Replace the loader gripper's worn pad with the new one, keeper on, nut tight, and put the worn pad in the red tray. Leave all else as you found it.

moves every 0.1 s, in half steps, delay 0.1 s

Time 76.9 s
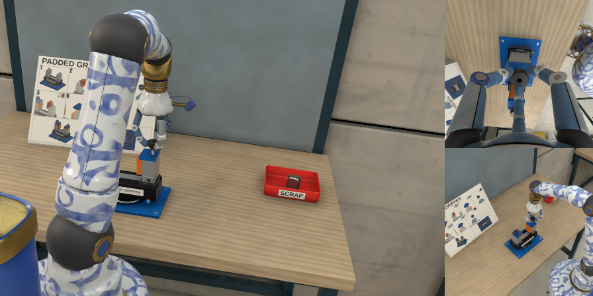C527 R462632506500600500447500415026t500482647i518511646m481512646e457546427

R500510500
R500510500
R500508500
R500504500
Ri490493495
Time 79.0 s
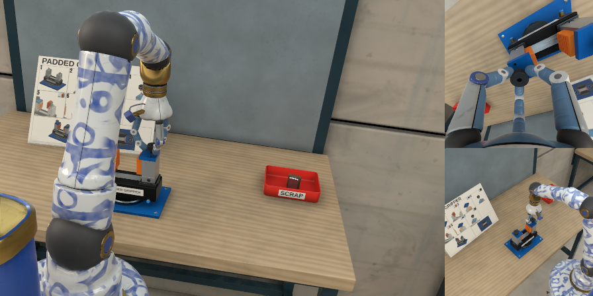C527 R461634506500600500472500596025t500481646i519510646m482511645e452546429

R505500504502606501500
R505500504502606501500
R505500504500606500500
R506500502500606500500
R506500502502606501500
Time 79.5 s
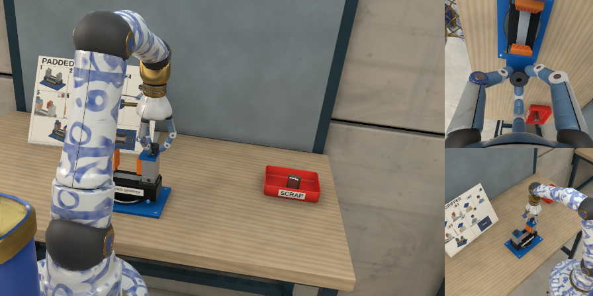C527 R461635506500600499564501577025t500480647i519509646m482510645e450546429

R506500502502606501500
R507500501500606500500i482496492m514491493
R506500500500606500500
R506500500501606498500
R506500500500606500500
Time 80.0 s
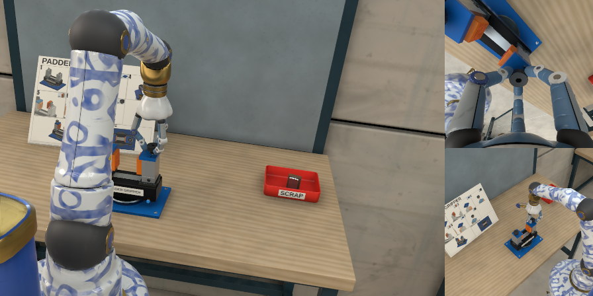C527 R461635506500600500600500491025t500480647i517510646m480509646e448546429

R506500500500606500500i484494492m516492492
R504500498500606500500
R504500498500604500500
R504500498500606500500
R503500500500606500500
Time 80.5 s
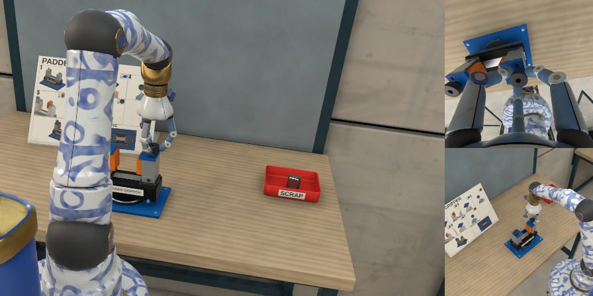C527 R461635506500600500548500412025t500481647i517510646m480510646e446546430

R503500500500598500500
R501500498500562500500
R501500498500522500500t500513494i486493493m517492492
hold
hold
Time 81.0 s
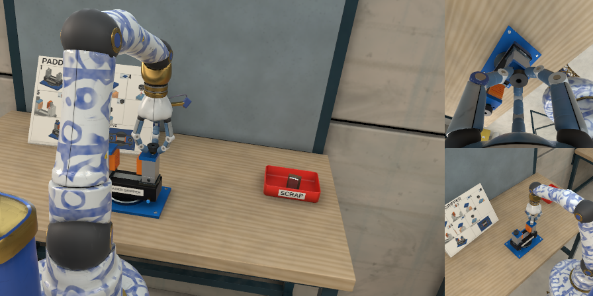C527 R462635506500600500503500400025t500481646i517511646m480510646e445546430

R501500498500492500500t500506498i493496497m509496497
R501500498500482500500t500499500i499500500m500499500
R500500500500462500500i501500500m499501500
R500500500498440499500t500499500i502501500
R500500500500414497500t500499500i502501500m499502500
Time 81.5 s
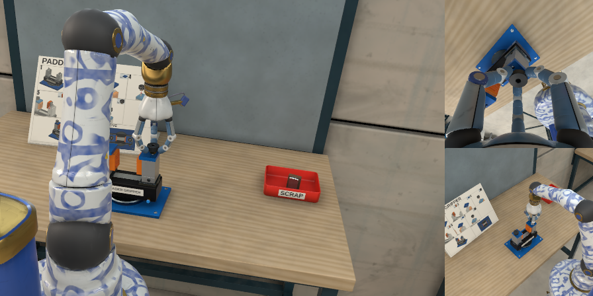C527 R462635506500600500530500405028t500479647i517511646m477510646e445546430

R498500499501392498500t500498500i503502500m499502500
R500500497500382500500t500492499i506503500m495505500
R500500500498380499500t500492499
R499498502498380499500m498502500
R500498500500380500500t500499500m501500500
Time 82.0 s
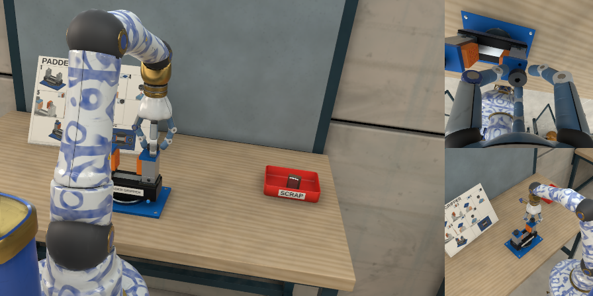C527 R461635506500600500598500480043t500470646i523514646m473515646e448546430

R501498498500380500500i501500500
R500500500501380498500
R500500500501380498500
R500500500498378499500
R500498500498380499500
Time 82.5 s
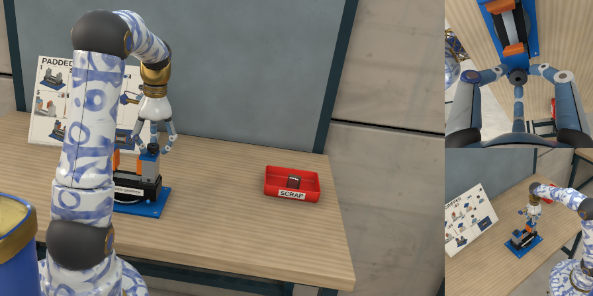C527 R461635506500600500560500580042t500471646i524514646m475514646e450546429

R500498500498380499500
R500500500500380500500
R500500500500380500500
R500500500498380499500
R498498499498380499500
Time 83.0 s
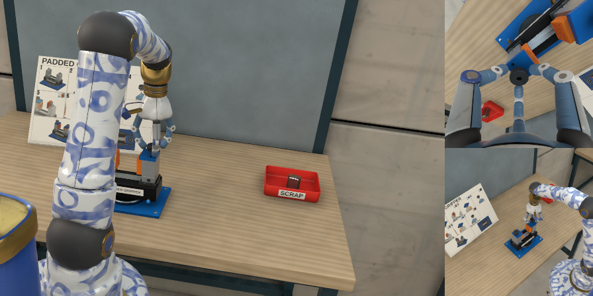C527 R461634506500600500454500589041t500471646i524514646m475514646e452546429

R500500500498380499500
R500500500501380498500
R498500499500380500500
R498498499498380499500
R500500500500380497500
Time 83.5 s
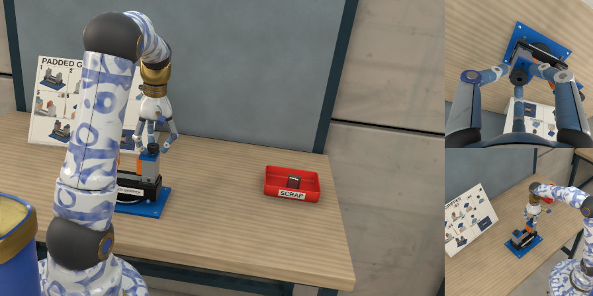C527 R461634506500600500400500498041t500471646i524514646m475514646e455546428

R500500500500380497500
R500500500498380499500
R500500500498388499500
R500500500500430500500
R498498499500474500500
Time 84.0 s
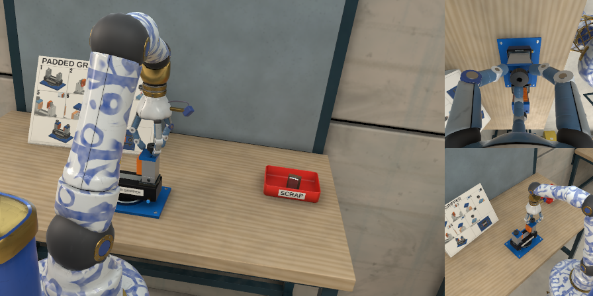C527 R461634506500600500445500416041t500471646i524514646m475514646e457546428

hold
hold
R500500500500504500500t500502500i498499500m502499500
R500500500500510500500t500508500i494496500m507496500
R502500501500516500500t500511500i491494500m510494500
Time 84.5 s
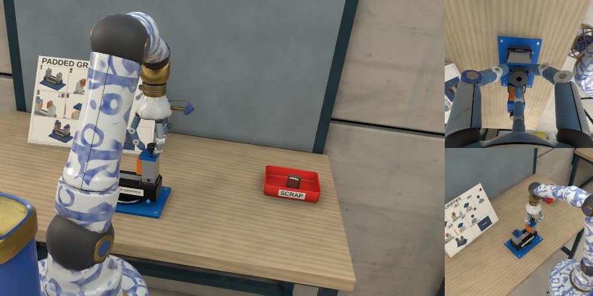C527 R461634506500600500444500417037t500474646i523513646m477513647e457546428

R500500500502522501500t500502499i498498499m503499499
R500500500502534501500t500504498i493496497m507496497
R500500500500550500500t500508496i486493493m512493493
R500500500500574500500t500511495i484492492m515491492
R500498500502596501500t500508497i486493494m512492494
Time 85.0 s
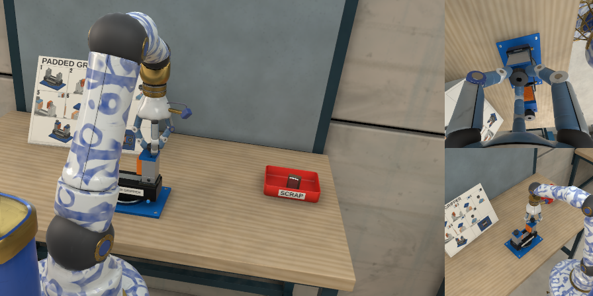C527 R461635506500600500415500447026t500480645i519510646m482511645e456546428

R500498500502608501500t500509496i485493493m513491493
R500498500500610503500
R500498500500610503500
R500498500500610500500
R500498500500610500500
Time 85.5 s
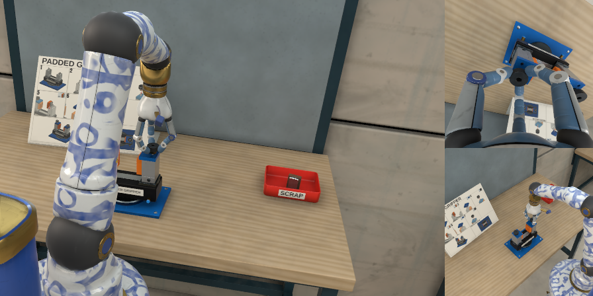C527 R461635506500600500410500544025t500480645i519509646m482511645e454546428

R500498500502610501500
R500498500502610501500
R502498501502610501500
R502498501500610503500
R500498500500610503500
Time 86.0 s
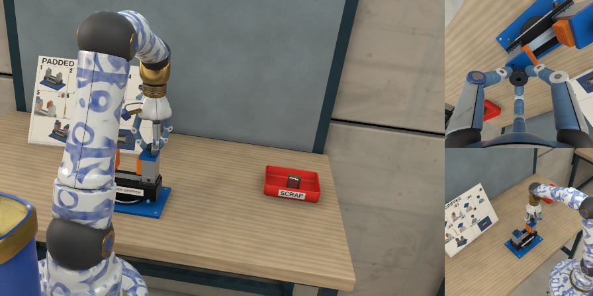C527 R461635506500600500491500600025t500480645i519509646m483511645e451546429

R500498500500610500500
R500498500500610500500
R500498500502610501500
R500498500502610501500
R500498500500610500500
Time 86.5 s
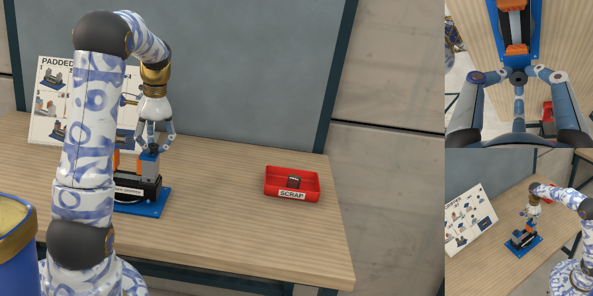C527 R461635506500600500580500560025t500479645i519509646m482511645e449546429

R500498500500610500500
R500498500502608501500
R500498500502610501500
R500498500500610500500
R500498500500610500500
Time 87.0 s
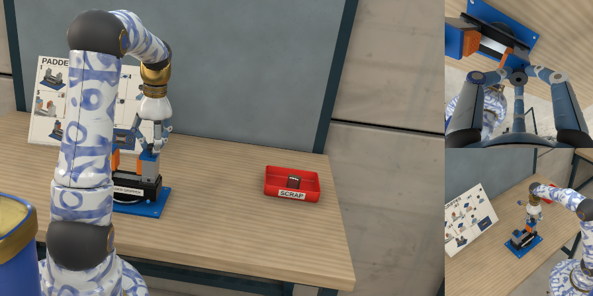C527 R461635506500600500593500463025t500480645i519509646m482511645e447546429

R500498500500610500500
R500498500502610501500
R499500502502610501500
R499500502500602500500
R499498502499564502500
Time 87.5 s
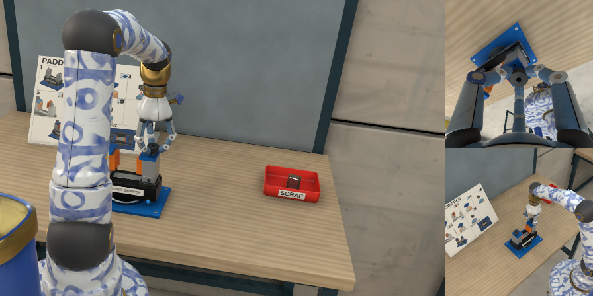C527 R461635506500600500519500402025t500480645i519510646m483511645e445546430

R500498500500524500500
hold
hold
Rt500505498i490496495m507493496
hold
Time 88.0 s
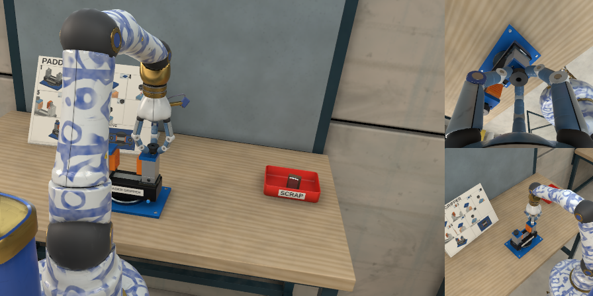C527 R461635506500600500508500400026t500480645i519510646m482511645e445546430

R499498502500496500500t500503499i495498498m504497498
R499500502500488500500t500501500i500499500m501500500
R500500500500472500500t500499500i501500500m500501500
R500500500500452500500t500498500i501500500m499501500
R500500500500428500500t500498500i501500500m499501500
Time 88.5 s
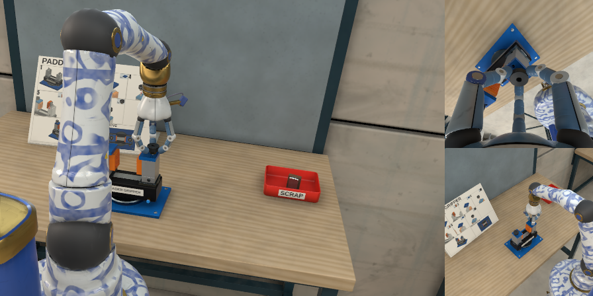C527 R461635506500600500528500404029t500478646i520511646m481512646e445546430

R500498500498402499500t500497500i502501500m498501500
R501498498498386499500t500497500i503501500m498502500
R500500500500380500500t500498500
R500500500500380500500t500499500i502501500m498501500
R501500498501380498500t500498500i502502500m497501500
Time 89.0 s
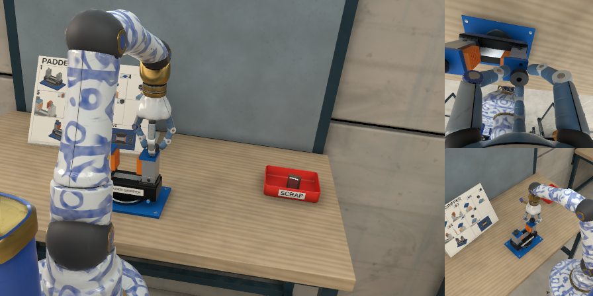C527 R461635506500600500597500474035t500475646i523512646m478514646e447546429

R501500498501380498500
R500498500498380499500t500498501
R499498502498378499500t500498501m499500501
R500500500500380500500
R501500498500380500500i500501500
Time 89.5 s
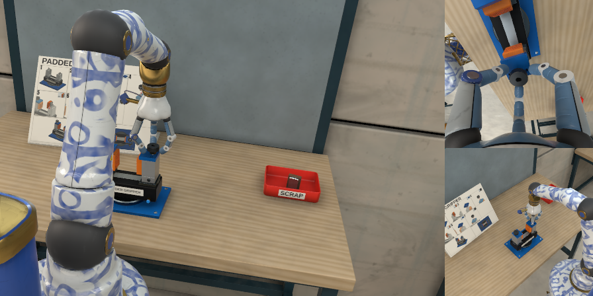C527 R461635506500600500565500576041t500472646i525514646m475514647e450546429

R500500500498380499500
R499500502498380499500
R500500500498380499500
R501498498500380500500
R500500500500380500500
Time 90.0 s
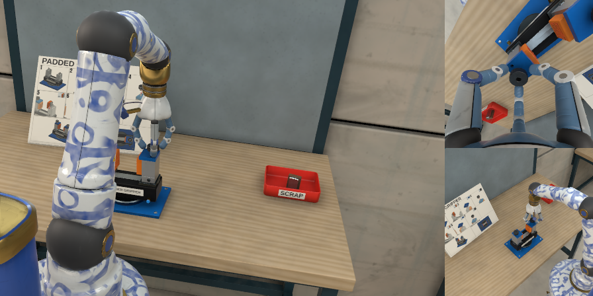C527 R461635506500600500460500592041t500472647i525515646m475514647e452546429

R500500500500380497500
R500500500500380497500
R500500500498380499500
R502500501498380499500
R502500501500382500500
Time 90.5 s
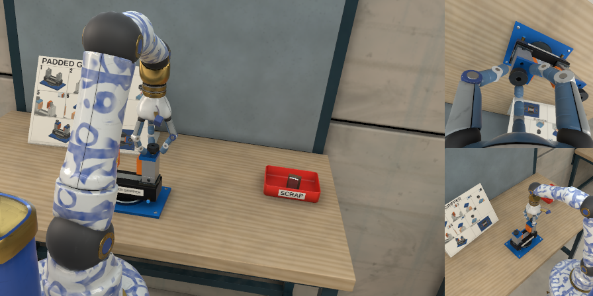C527 R461635506500600500400500504041t500472647i525515646m475514647e455546429

R500500500500380500500
R500500497498380499500
R500500500498380499500
R500498500500406500500
R500498500500454500500
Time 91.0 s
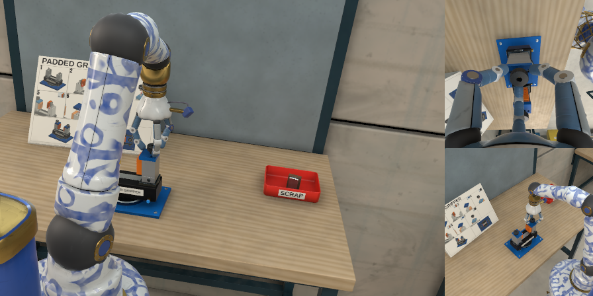C527 R461635506500600499446499416041t500472647i525515646m475514647e457547428

hold
hold
hold
R501500498500504500500t500505500i496497500m505497499
R501500498500508500500t500511500i491495500m510494499
R500500500500516500500t500511500i491494500m509495500
